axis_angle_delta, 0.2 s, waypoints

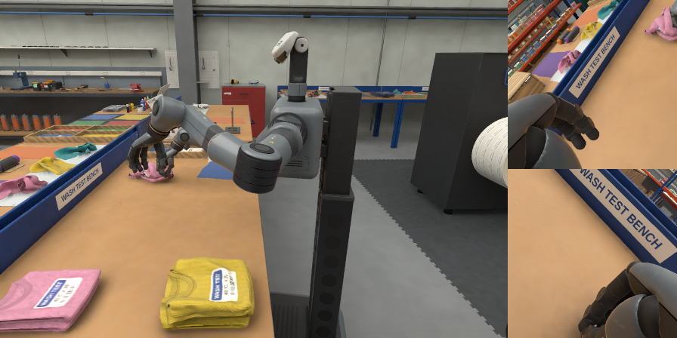R 671 -227 44, 1 0 -100, 89 46 1, 0, tips 18 46 121, 24 54 124, 6 53 123, -14 43 56. L 488 258 263, 0 0 -100, -94 34 0, 62, tips 17 -7 123, 27 -86 125, 6 -87 125, -16 -86 121. Base. Camera 29 1125 606, 14 -93 -35, -99 -15 1

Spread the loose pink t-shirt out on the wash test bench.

right position: -0.7 0.7 2.1; rotation: 0.63 -0.69 0.36 0.6; thumb: 0.4 2.4 -1.2; index: -0.1 -1.6 -0.7; middle: 0.0 -1.1 -0.6; ring: 0.0 0.0 0.0
left position: 0.0 0.0 0.0; gripper: 6.3; thumb: 0.0 0.0 0.0; index: 0.0 0.1 0.0; middle: 0.0 0.0 0.0; ring: 0.0 0.0 0.0
base: 0.0 0.0 0.0
